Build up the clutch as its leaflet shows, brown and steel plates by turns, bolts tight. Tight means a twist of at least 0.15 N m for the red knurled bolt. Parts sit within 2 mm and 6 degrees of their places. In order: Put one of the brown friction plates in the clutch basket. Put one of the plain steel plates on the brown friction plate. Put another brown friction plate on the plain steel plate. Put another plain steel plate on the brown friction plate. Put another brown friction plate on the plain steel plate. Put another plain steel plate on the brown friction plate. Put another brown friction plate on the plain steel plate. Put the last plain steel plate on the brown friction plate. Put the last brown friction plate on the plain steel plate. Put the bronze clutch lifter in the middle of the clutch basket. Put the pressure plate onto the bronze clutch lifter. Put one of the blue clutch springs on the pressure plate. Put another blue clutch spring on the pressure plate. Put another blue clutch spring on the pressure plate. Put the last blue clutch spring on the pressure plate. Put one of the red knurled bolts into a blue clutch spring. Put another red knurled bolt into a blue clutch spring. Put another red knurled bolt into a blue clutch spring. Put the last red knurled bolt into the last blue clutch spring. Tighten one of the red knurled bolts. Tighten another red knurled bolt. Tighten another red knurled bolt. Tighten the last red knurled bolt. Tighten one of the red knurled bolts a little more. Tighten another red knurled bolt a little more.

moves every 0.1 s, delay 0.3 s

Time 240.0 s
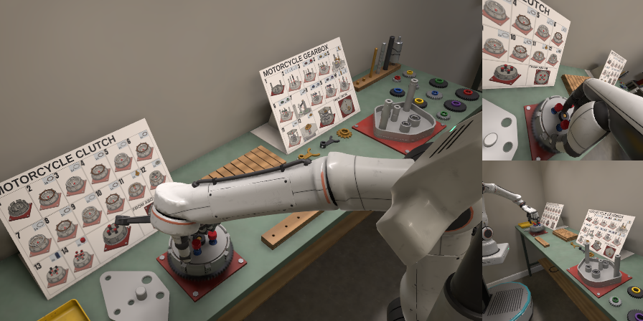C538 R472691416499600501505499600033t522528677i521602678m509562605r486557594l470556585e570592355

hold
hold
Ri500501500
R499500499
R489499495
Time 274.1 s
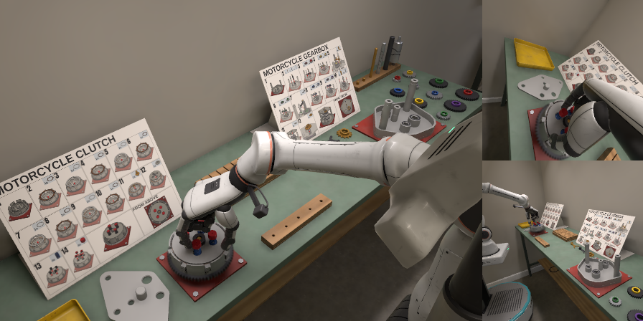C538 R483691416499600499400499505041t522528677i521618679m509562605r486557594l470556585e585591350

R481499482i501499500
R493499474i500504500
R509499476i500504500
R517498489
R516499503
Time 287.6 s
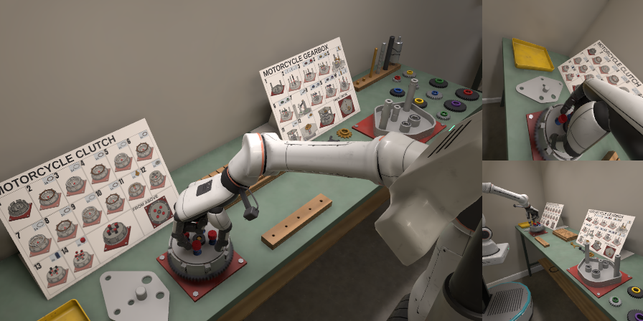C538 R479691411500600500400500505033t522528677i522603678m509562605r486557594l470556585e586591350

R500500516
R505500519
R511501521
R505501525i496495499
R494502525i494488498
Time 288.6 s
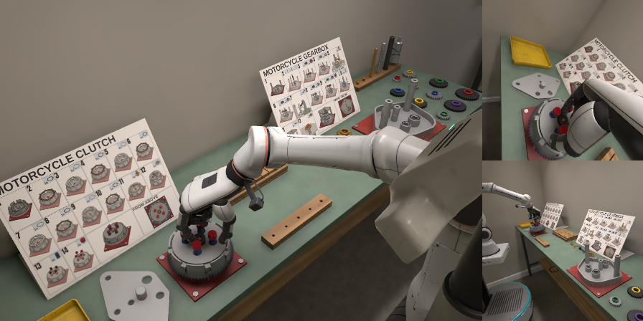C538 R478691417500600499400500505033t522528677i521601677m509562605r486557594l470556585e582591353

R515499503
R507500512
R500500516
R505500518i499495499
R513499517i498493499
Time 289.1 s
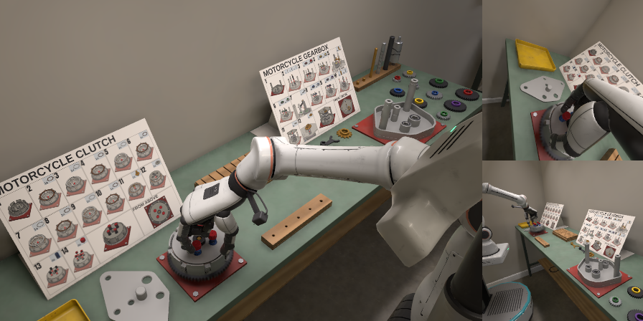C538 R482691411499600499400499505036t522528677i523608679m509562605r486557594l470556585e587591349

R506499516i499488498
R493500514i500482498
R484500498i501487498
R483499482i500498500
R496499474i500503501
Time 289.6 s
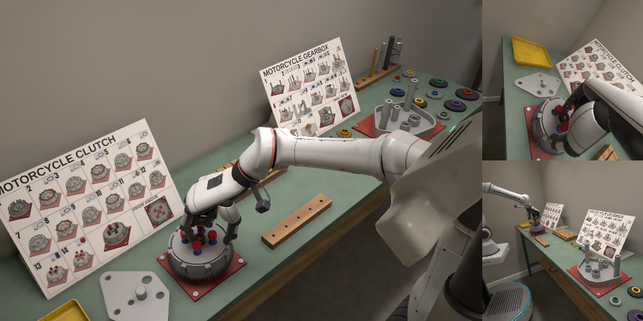C538 R482691420499600499400499505034t522528677i521603677m509562605r486557594l470556585e583591353

R509500475i500504501
R515499488
R514499504
R507499513i500501500
R501500516
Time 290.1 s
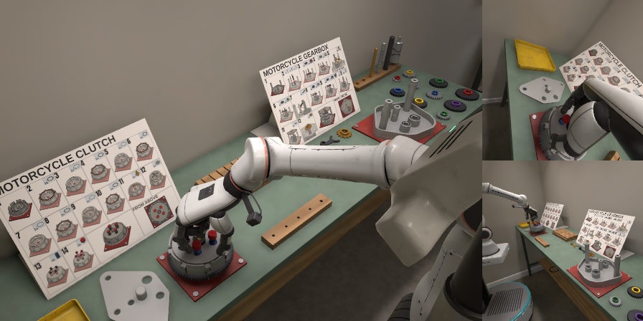C538 R481691410500600500400499505034t522528677i521604678m509562605r486557594l470556585e587591348

R506500518i498498500
R512499521i498499500
R505499525i495497500
R493500526i492492499
R485501514i489490498
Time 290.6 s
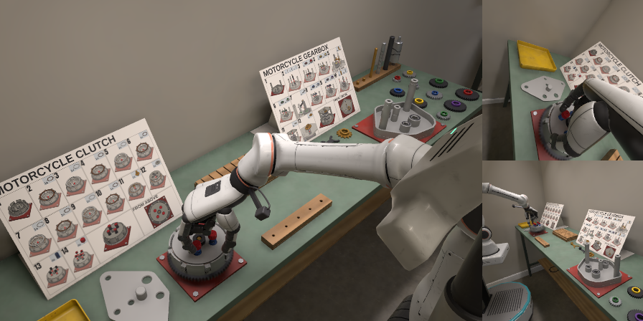C538 R484690412499600498400499502038t522528677i528611679m509562605r486557594l470556585e586591349

R483502497i492485498
R488501486i500496499
Ri501501500
hold
hold
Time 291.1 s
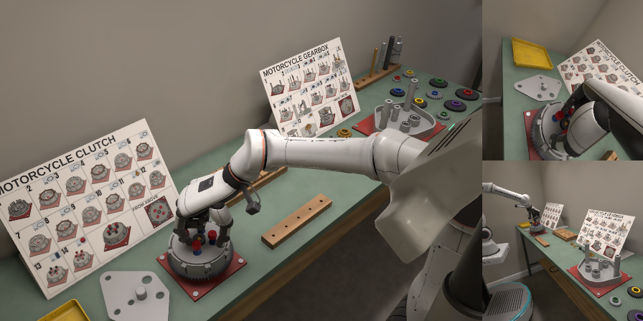C538 R478691415500600499400500505033t522528677i520602678m509562605r486557594l470556585e582591353

R506499490
R511499481i500501500
R514499489
R514499504
R507500513
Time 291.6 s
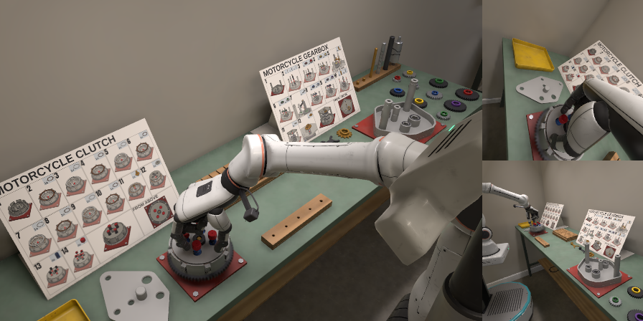C538 R479691412500600500400500505034t522528677i521604678m509562605r486557594l470556585e584591351

R501500516
R505499519i498497500
R512499522i498498500
R505499525i495496500
R493499526i492491499
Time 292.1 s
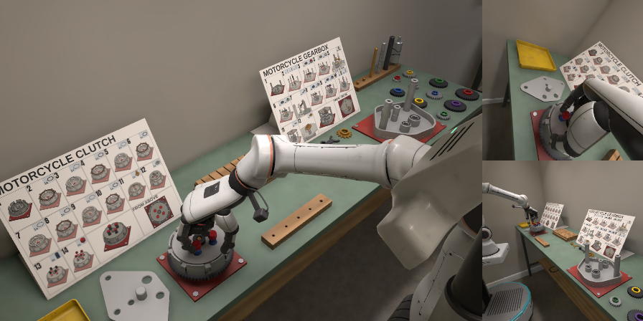C538 R482691412499600498400499504035t522528677i525606678m509562605r486557594l470556585e586591349

R484499514i490487498
R483501489i497487498
R488499484i501499500
Ri501502500
R501499499i501503500
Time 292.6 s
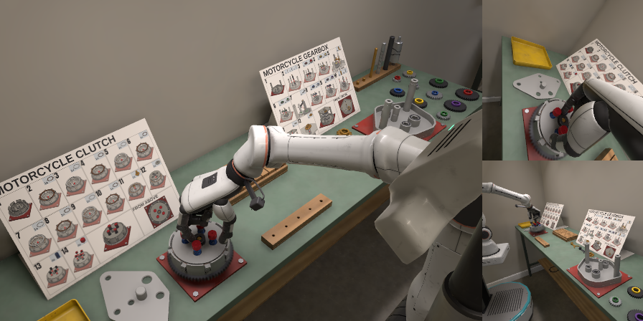C538 R479691418500600499400500504033t522528677i520603678m509562605r486557594l470556585e582591353

R501499500
hold
hold
R506500489
R511500480
R515499488
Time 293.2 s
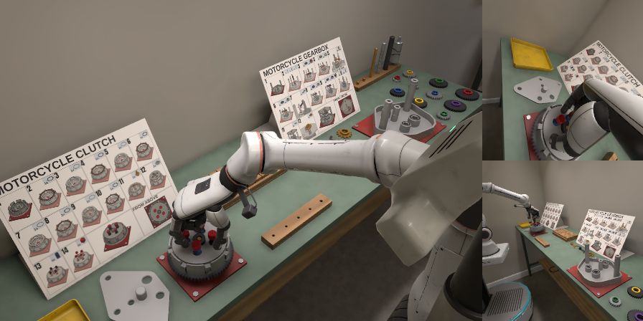C538 R477690415500600500400500505034t522528677i521605678m509562605r486557594l470556585e583591352

R515499503
R507500513
R501501516
R505501518i498498500
R512501521i498499500
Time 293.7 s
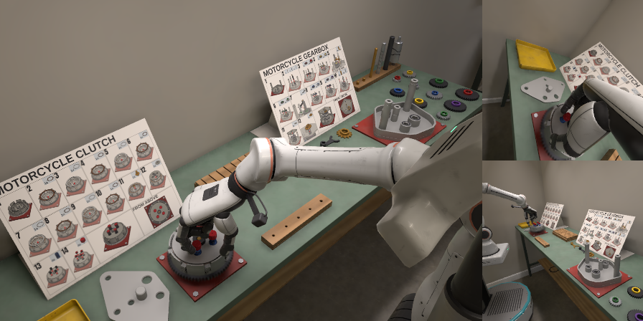C538 R483690411499600500400499505035t522528677i522607678m509562605r486557594l470556585e587591348

R506501526i495497500
R495501527i493492499
R486501515i490488498
R485501489i496486498
R493499473i500498500
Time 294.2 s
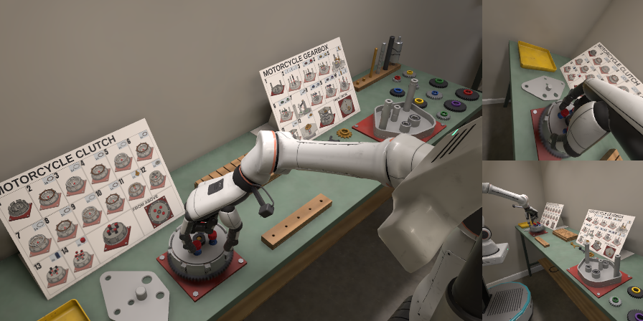C538 R484690413498600497400498501039t522528677i529613679m509562605r486557594l470556585e585591350

R506499474i501501500
R514499489i502501500
R514498504i501501500
R507499513
R501500517i499497500
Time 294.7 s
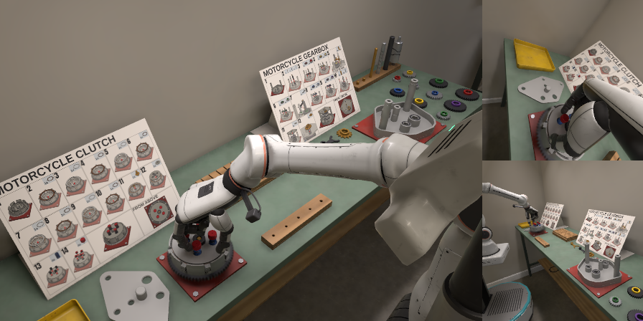C538 R481691410500600500400500505034t522528677i521604678m509562605r486557594l470556585e587591348

R506499520i498495500
R512499522i496496500
R505501526i494494499
R493502528i492488498
R484502516i490485497
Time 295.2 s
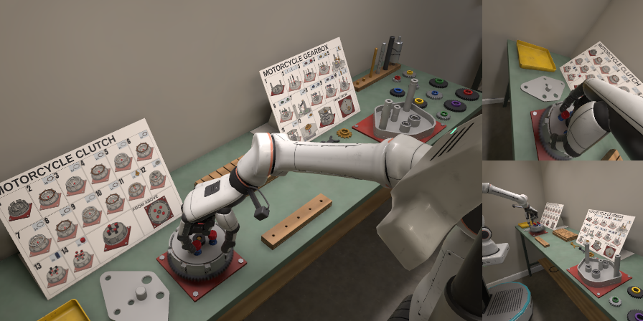C538 R483690412499600498400499503036t522528677i526609679m509562605r486557594l470556585e586591350

R482502487i497485498
R491499472i501499500
R506498474i501503501
R516498488i501504501
R516498503
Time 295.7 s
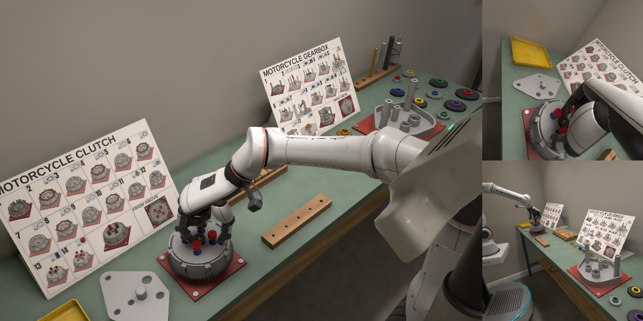C538 R478691415500600499400500505032t522528677i520600677m509562605r486557594l470556585e583591352

R507499512i500501500
R501500515
R505500518i498496499
R511499521i498497499
R504499526i496494499
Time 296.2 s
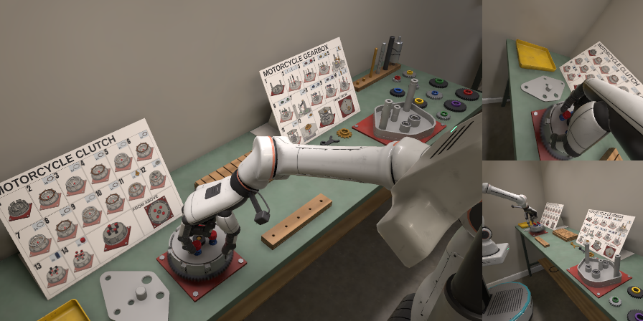C538 R482691411499600499400499504035t522528677i524607679m509562605r486557594l470556585e586591349

R492499527i494489499
R484499515i491486498
R484501487i496487498
R493500472i499500500
R506500473i501503501
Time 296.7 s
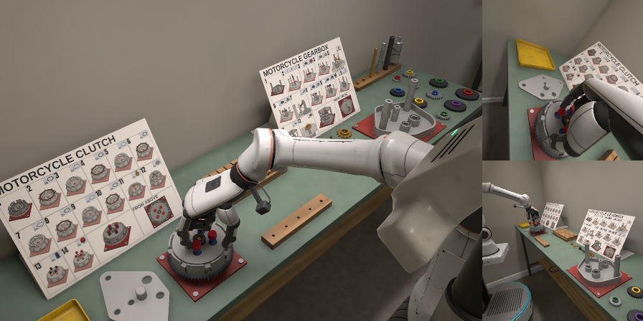C538 R481690419499600499400500503035t522528677i522605678m509562605r486557594l470556585e582591354

R514499489i501503501
R515499504
R507500513i500501500
R501500517
R505500519
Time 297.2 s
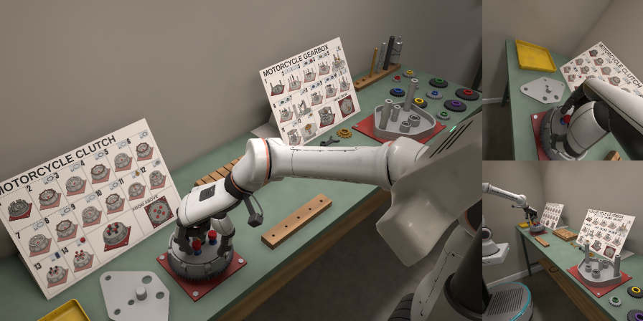C538 R482691410499600500400499505034t522528677i521604678m509562605r486557594l470556585e588591348

R511501522i498499499
R505501526i496497499
R493501527i494492499
R485502515i491488499
R485502487i496489499
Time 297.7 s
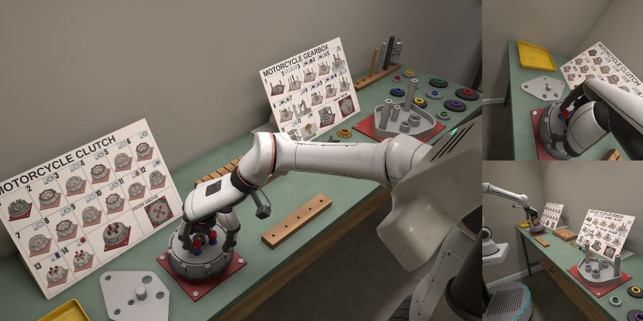C538 R483691413499600498400499502037t522528677i528611679m509562605r486557594l470556585e585591350

R494499474i499499500
R506499476i501502500
R514499490
R515499504
R508499512
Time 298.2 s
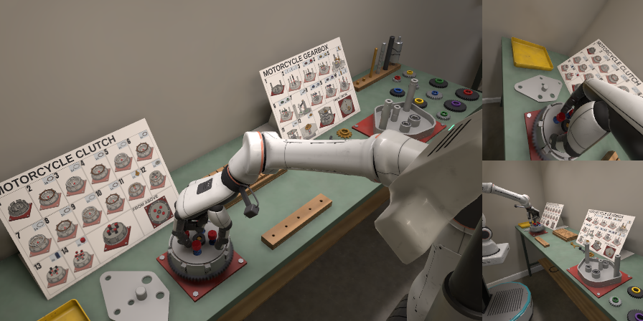C538 R479691412500600500400500505033t522528677i521603678m509562605r486557594l470556585e585591350

R501500516
R506499518i498494499
R513498520i498495500
R505499524i496492499
R492500526i494485498
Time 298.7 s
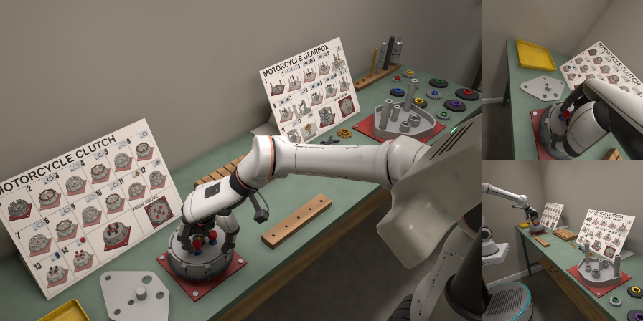C538 R482691412499600498400499503036t522528677i525608678m509562605r486557594l470556585e585591350

R484500514i491483498
R483500490i496483498
R488498484i499500500
Ri500503500
Ri501504500
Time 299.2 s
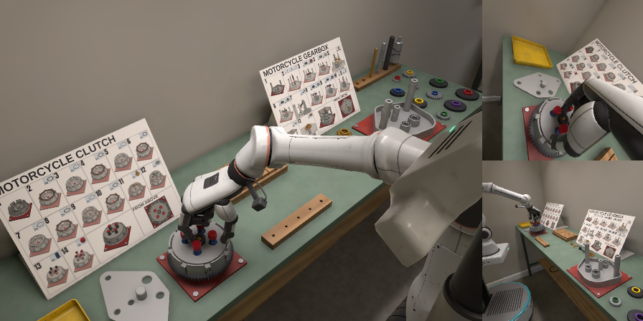C538 R480691418500600499400500504032t522528677i521600678m509562605r486557594l470556585e582591354

Ri501503500
hold
hold
R505499488
R511499479
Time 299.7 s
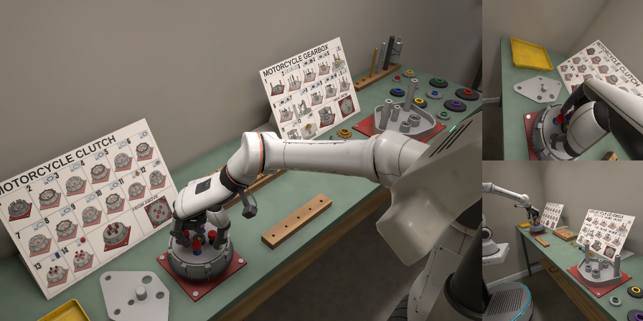C538 R477691415500600500400500505034t522528677i522603678m509562605r486557594l470556585e583591353

R515499488
R514500503
R506500512
R501500515i499500500
R506500519i498499500
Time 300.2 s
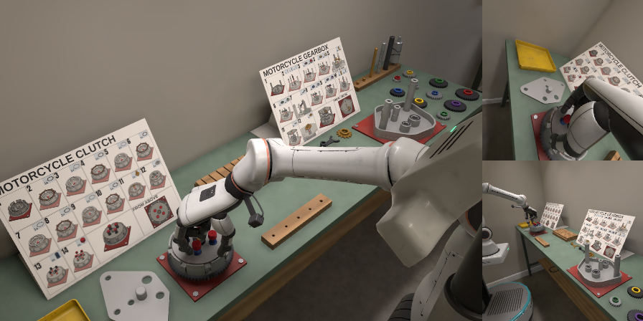C538 R481691410499600500400499505034t522528677i522604678m509562605r486557594l470556585e587591348

R513499522
R507500526i495497500
R494500527i492491499
R485500514i490486499
R484501486i497486499
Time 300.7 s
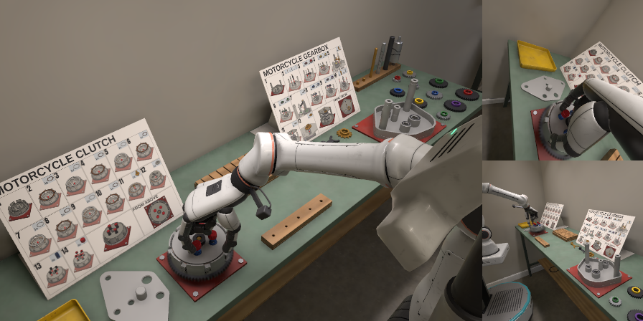C538 R484691413499600497400499502039t522528677i528614679m509562605r486557594l470556585e585591350

R492500472i501498500
R505500474i501501500
R514499489i501502500
R514498504
R507499514
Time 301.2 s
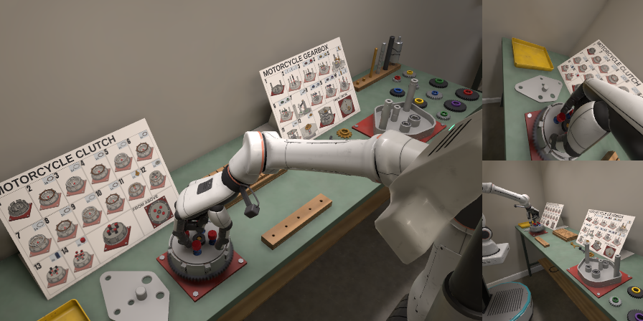C538 R479691412500600499400500505033t522528677i520603678m509562605r486557594l470556585e586591350

R500500517
R505500519i498497499
R512499522i498499499
R506500526i495496499
R494500528i492490498
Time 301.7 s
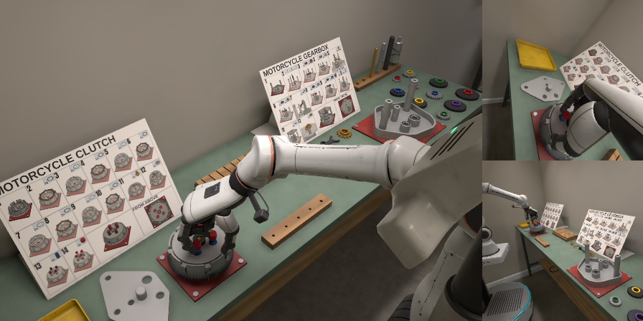C538 R482691412499600498400499503035t522528677i525606679m509562605r486557594l470556585e585591350

R485500515i490486498
R485501485i498488499
R493498471i501499500
R505497474i501502501
R513497489
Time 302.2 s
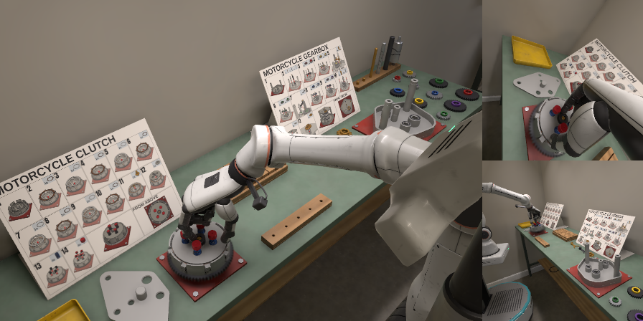C538 R480691418500600499400500504034t522528677i520603677m509562605r486557594l470556585e582591353

R514499503
R506500513
R501500517
R506500520
R512500522i498498499
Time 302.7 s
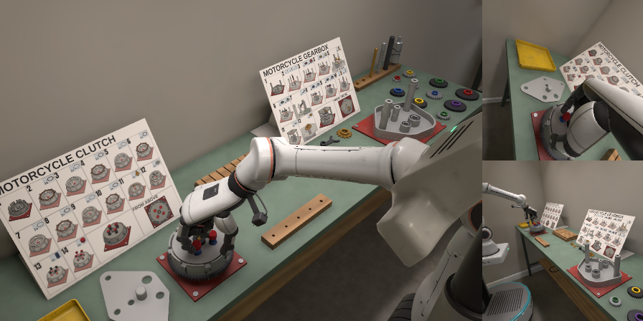C538 R482690411499600500400499505036t522528677i522608679m509562605r486557594l470556585e587591348

R505500525
R494501526i494490498
R486501513i491486498
R485501486i496486498
R493498473i499499500
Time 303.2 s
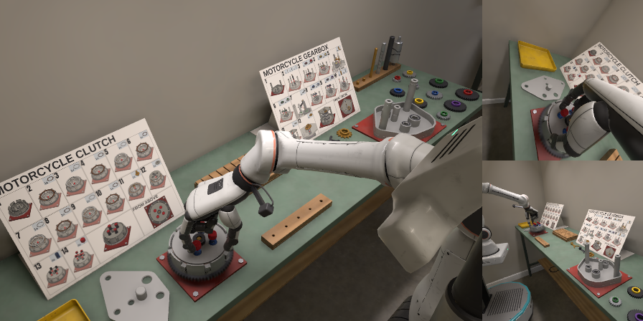C538 R483690414499600498400499501039t522528677i529614679m509562605r486557594l470556585e584591351

R505498474
R514499489i501501501
R515499504i501502501
R507500513
R501501516
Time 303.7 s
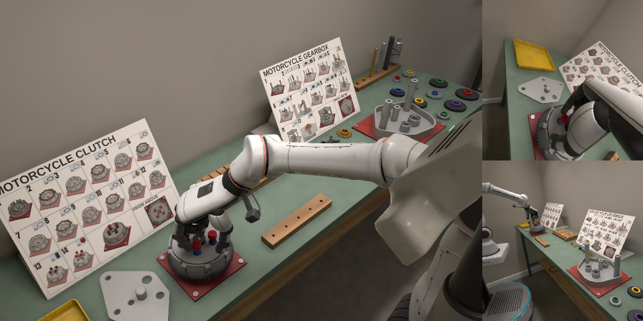C538 R480691410500600500400500505033t522528677i521603678m509562605r486557594l470556585e587591348

R505501519i498496499
R511501522i498498499
R505501526i496496499
R493501527i493491499
R484500514i491486498
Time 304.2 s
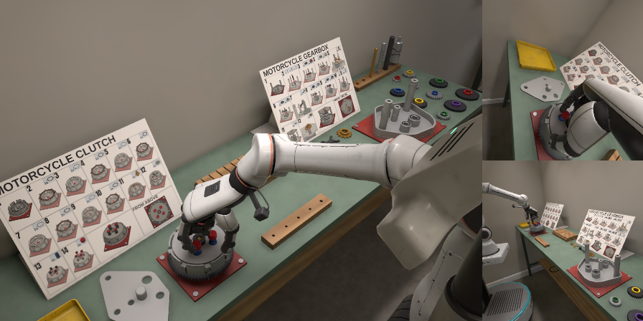C538 R483690412499600498400499503037t522528677i527610679m509562605r486557594l470556585e585591350

R483500486i496486498
R491499472i499499500
R505500474i501503501
R514500489
R515499504
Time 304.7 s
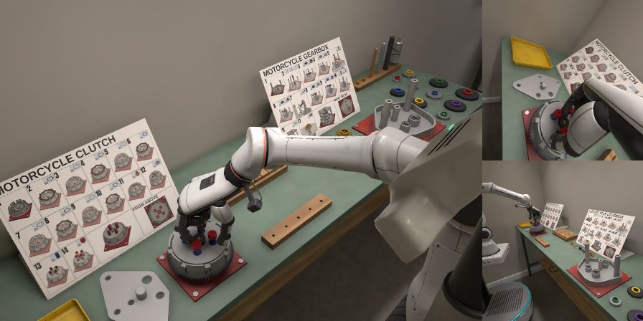C538 R478691415500600499400500505032t522528677i520601677m509562605r486557594l470556585e584591352

R507499513
R501499517
R506498519
R512498521
R505500525i494496499
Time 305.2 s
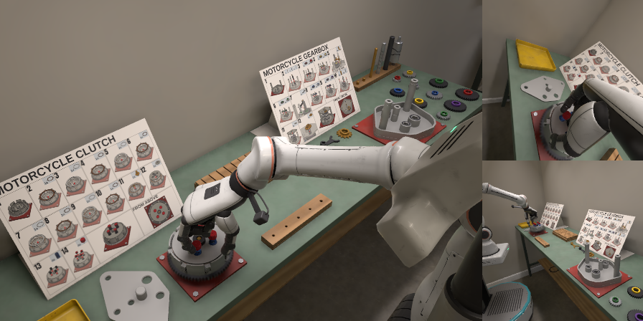C538 R482691411499600499400499504035t522528677i524606679m509562605r486557594l470556585e586591350

R494501527i492490498
R485501515i491486498
R483501489i498489498
R487499485i501499500
Ri501502501
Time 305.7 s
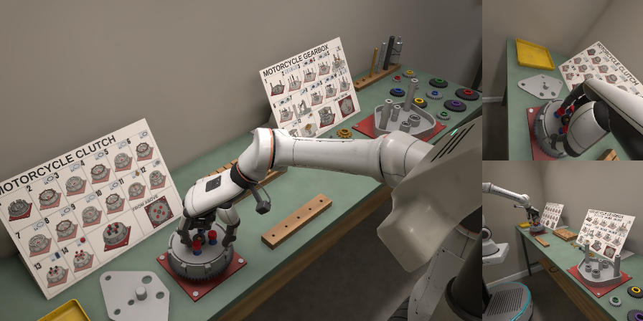C538 R482691420499600499400500503035t522528677i520606678m509562605r486557594l470556585e582591354

hold
R501499500
R502499498
R505499488
R509499481
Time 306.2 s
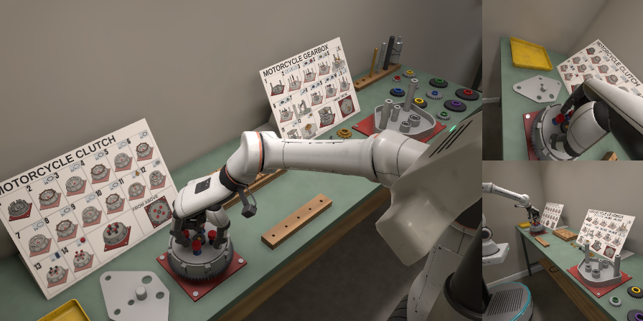C538 R477691415500600500400500505034t522528677i521605678m509562605r486557594l470556585e582591353

R513499490
R514499504
R508500512
R503501515
R507501518i498496499
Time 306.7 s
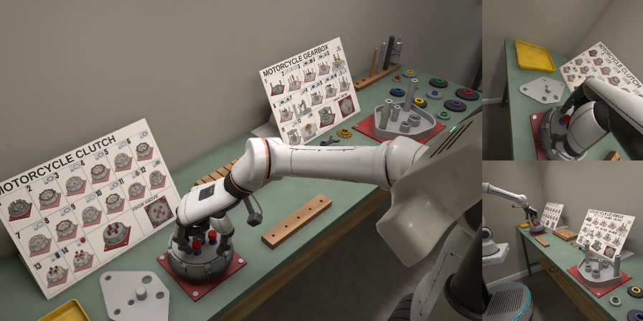C538 R481691411499600500400499505034t522528677i521605678m509562605r486557594l470556585e587591349

R512500521i498496499
R506501524
R494501525i494488498
R486500512i492485498
R484500486i497487498
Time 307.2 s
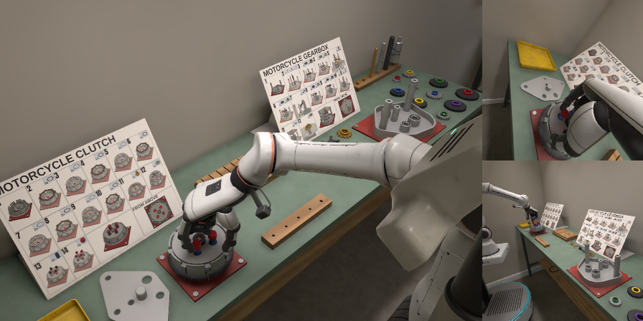C538 R483691413499600498400499502039t522528677i528614679m509562605r486557594l470556585e584591351

R488498483i499500500
Ri500502501
Ri501504501
hold
R501497501
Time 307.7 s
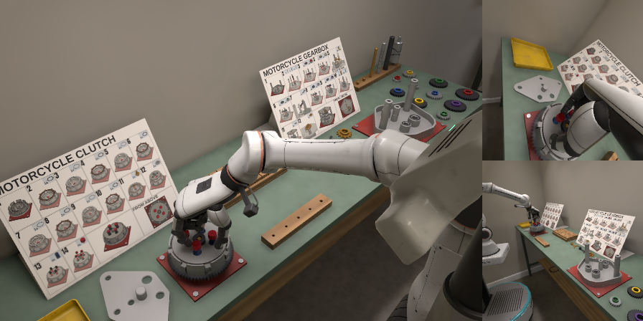C538 R477691414500600500400500505033t522528677i520602677m509562605r486557594l470556585e583591353

R501489502500498500500
R501481504500496500500
R500484510500490500500
R500492517500484500500
R499498520499482500500
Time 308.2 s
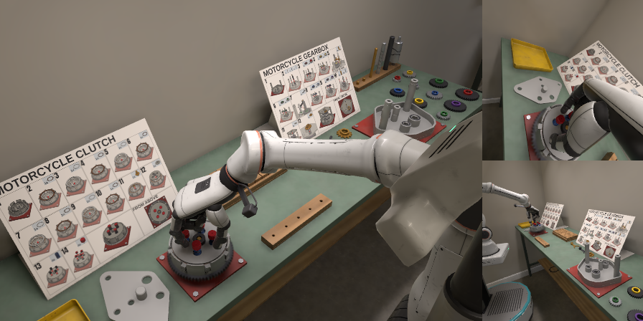C538 R477688415500600500400500503034t522528677i521605678m509562605r486557594l470556585e583591352

R499500520499482500500
R498500520499481500500
R498500520500482500500
R498500517500484499500
R499501513499487499500
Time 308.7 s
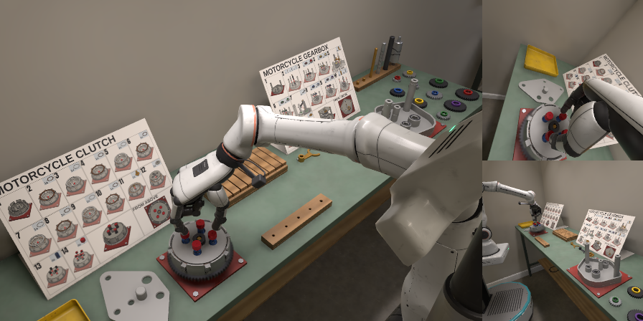C538 R477685423499600500403499477034t522528677i521605678m509562605r486557594l470556585e575592362

R499501509499492500500
R500500505500496500500
hold
hold
hold
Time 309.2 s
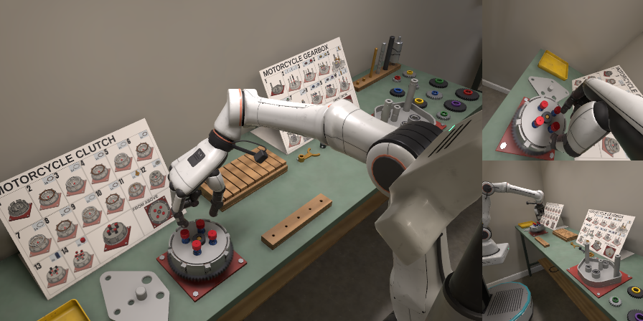C538 R475685431500600499413499451034t522528677i521605678m509562605r486557594l470556585e566596374

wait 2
Rt500495501i501506501m499500504
Rt500484502i502516502m498503527
Rt500469501i506529502m497532559
Rt500466498i507534498m499576562
Rt500476497i507524497m501570538
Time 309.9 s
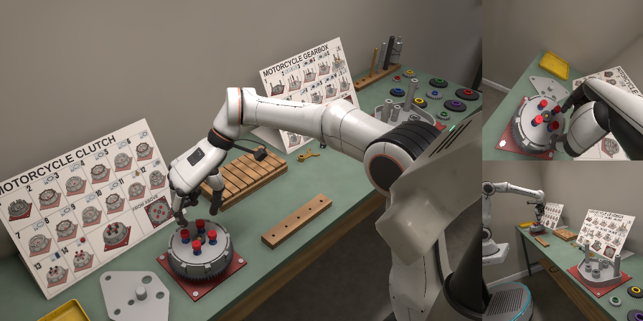C538 R475685432500600500413500450045t522521678i523613679m508561616r486557594l470556585e565596375

Rt500487497i506512497m503542509
Rm502520500
hold
hold
Rt500508502i500497501m500496500
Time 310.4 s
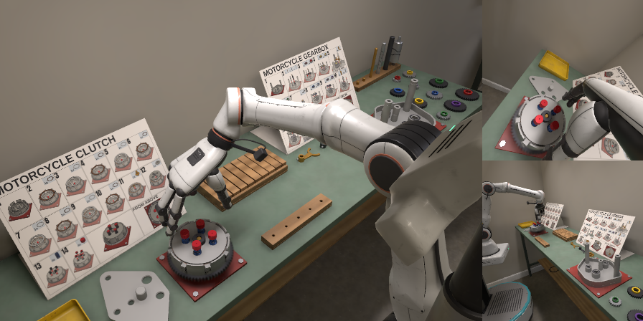C538 R475685432500600500413500450137t521485675i533648677m509642678r486557594l470556585e565596375

Rt500514502i500491501m500489500
Rt500515501i500489501m500488500
Rt500511500i500489500m500489500
Rt500509500i500490500m500488500
Rt500511500i500490500m500488500
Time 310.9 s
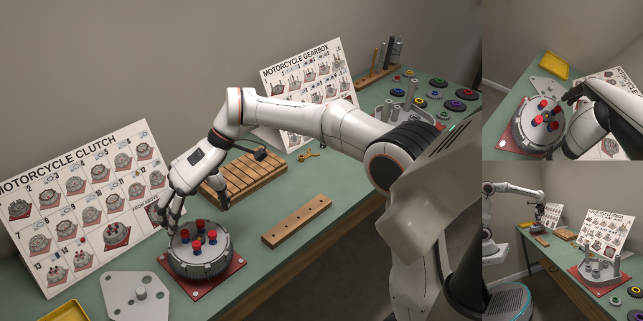C538 R475685432500600500413500450119t522498677i533639678m509638678r486557594l470556585e565596375

Rt500511500i501490500m500488500
Rt500509500i501490500m500488500
Rt500509500i500490500m500488500
Rt500508500i500489500m500488500
Rt500509500i500489500m500488500
